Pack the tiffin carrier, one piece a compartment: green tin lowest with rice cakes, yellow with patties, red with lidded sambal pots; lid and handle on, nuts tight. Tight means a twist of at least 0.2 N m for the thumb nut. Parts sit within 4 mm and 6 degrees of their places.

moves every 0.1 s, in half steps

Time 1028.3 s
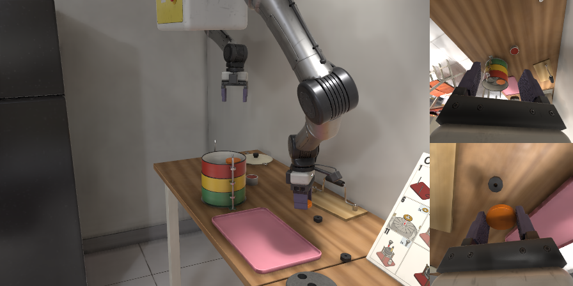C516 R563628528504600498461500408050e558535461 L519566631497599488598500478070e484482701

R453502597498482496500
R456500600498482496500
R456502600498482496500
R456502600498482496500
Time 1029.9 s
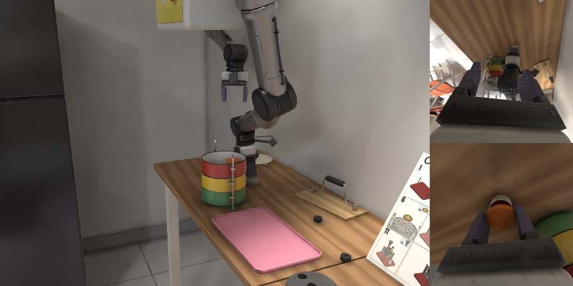C516 R531629601516599500504500400050e541547528 L518566631497599488598500478070e484482701

hold
hold
R502512500
R504522500
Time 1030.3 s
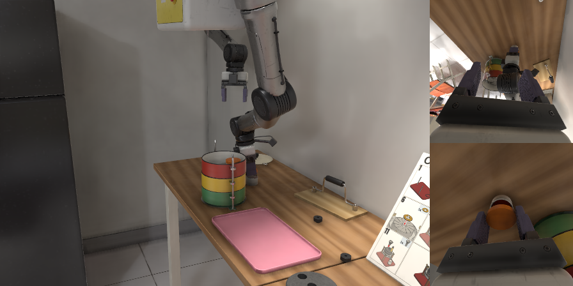C516 R531630601516599501505500400050e540547529 L519566631497599488598500478070e484482701

R506522499
R508514499500500502500
R508510499499500510500
R508508501498500516500
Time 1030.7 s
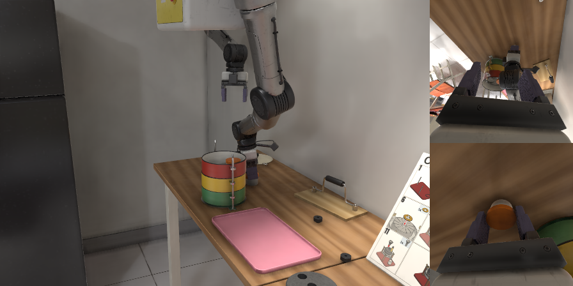C516 R532633601513599500505500400050e540547530 L518566631497599488598500478070e484482701

R506506501499500522500
R504508500499500524500
R502512498498500518500
R500514500
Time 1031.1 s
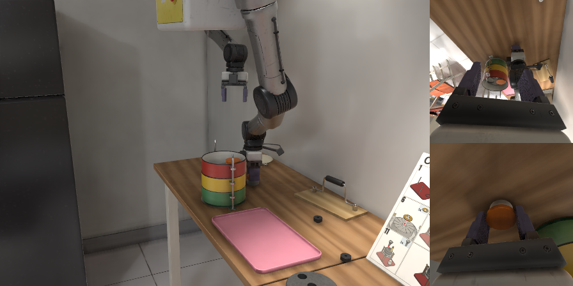C516 R533635601499600500505500400050e542546531 L519566631497599488598500478070e484482701

R500514498
R500512498
R500504498
R500492498
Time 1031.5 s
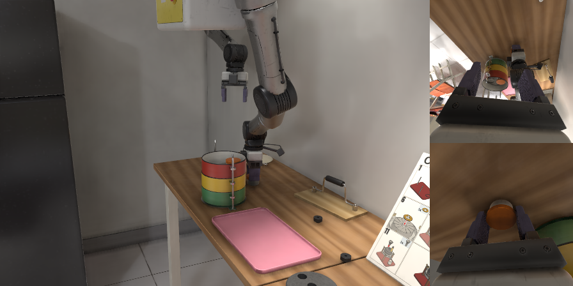C516 R533635601498600499505500400050e542546531 L518566631497599488598500478070e484482701

R500480498
R500474498
R500482500
hold
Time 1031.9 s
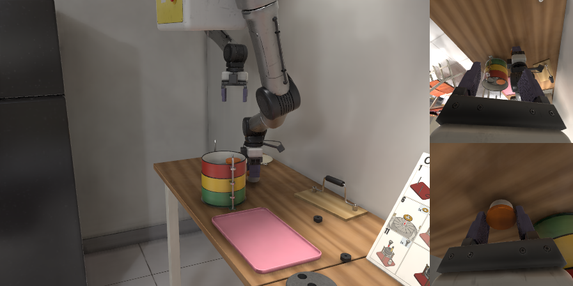C516 R533631601498600499505500400050e543546528 L519566631497599488598500478070e484482701

hold
hold
R502476500
R502448500
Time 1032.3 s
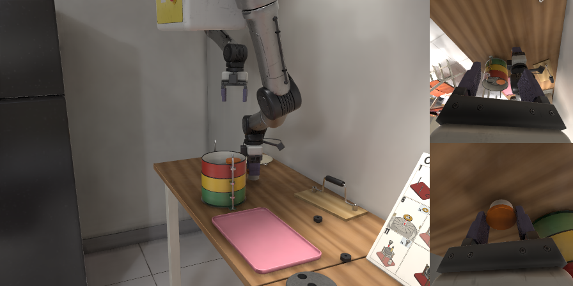C516 R533627601498600499505500400050e544546528 L518566631497599488598500478070e484482701

R502420500
R500404502
R496396502
R491396495500498500500e534492484
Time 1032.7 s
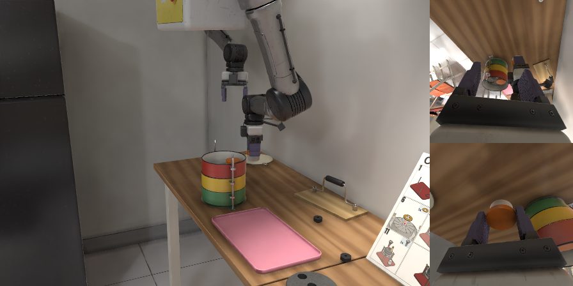C516 R533608601498600500505500400050e550546522 L519566631497599488598500478070e484482701

R477404473500494500500e527496473
R459420451498490500500
R441444433498488500500
R428464425500486500500
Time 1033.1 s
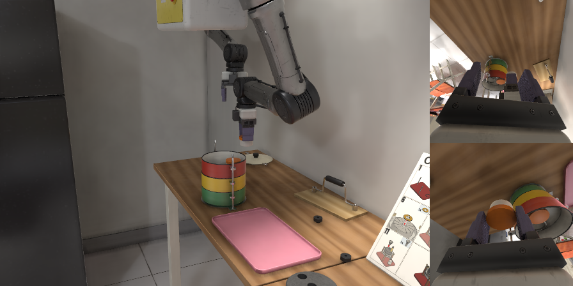C516 R524593591499600500512500401050e553546515 L518566631497599488598500478070e484482701

R421480420500484502500
R419488418498484502500
R419492418498484500500
R422492421500484500500
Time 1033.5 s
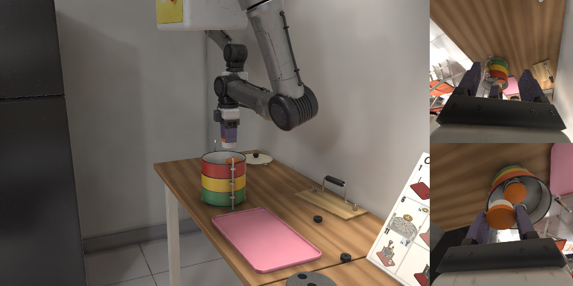C516 R507590574499600500523500403050e550548505 L519566631497599488598500478070e484482701

R428498425500484500500
R437506436500488502500
R460522459498492500500
R484532484
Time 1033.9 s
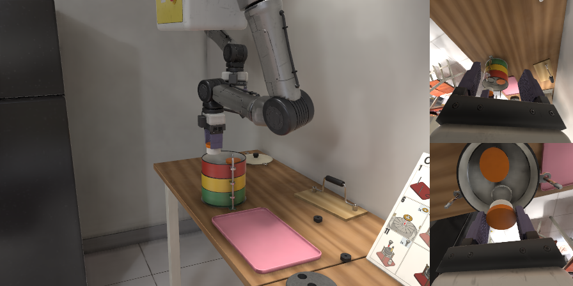C516 R496593563499600499531499405050e545550498 L518566631497599488598500478070e484482701

R500526498
hold
hold
hold
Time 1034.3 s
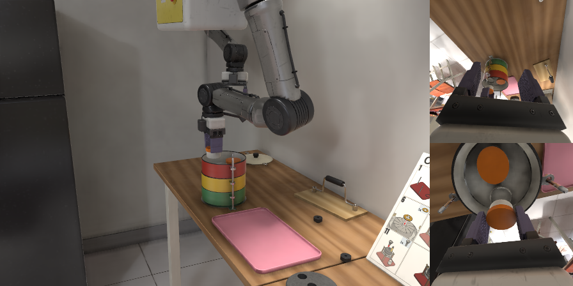C516 R496595563499600499531499405050e545550497 L518566631497599488598500478070e484482701

R502512502
R504524500
R504536500
R502540500
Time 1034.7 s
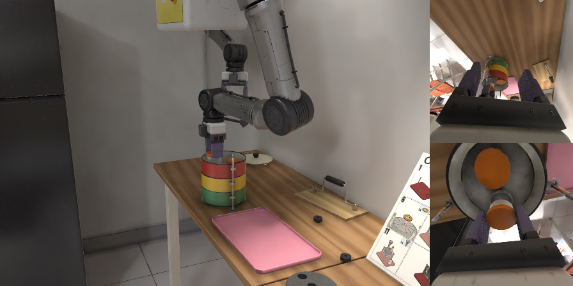C516 R497601563499600499531499405050e545550497 L519566631497599488598500478070e484482701

R500538500
R500532500
R500526500
R500520500
